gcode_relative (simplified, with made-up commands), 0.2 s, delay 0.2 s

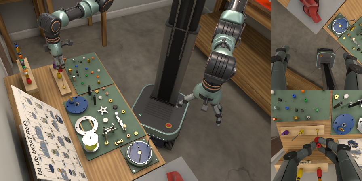R 564 -443 176, 0 0 -100, 62 78 0, 3, tips 0 -9 146, 12 11 147, -12 10 147. L 657 237 311, 0 0 -100, 0 -100 0, 126, tips 0 75 145, 12 -74 147, -12 -74 147. Base. Camera 1242 185 1007, -63 -21 -75, -39 92 7

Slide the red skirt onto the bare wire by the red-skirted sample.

T1 G91 G1 X0.5 Y-0.2 Z-1.6 A0.0 B0.0 C0.0 S0.0
